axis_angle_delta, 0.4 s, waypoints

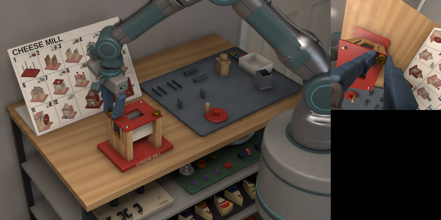R 484 435 153, 10 2 -99, 98 15 10, 25. Base. Camera -759 1073 1165, 67 -46 -59, -56 -83 1

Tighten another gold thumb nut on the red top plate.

position: 0.0 -0.2 0.0; rotation: -0.01 -0.01 -1.00 9.3; gripper: 1.5
base: 0.0 0.0 0.0
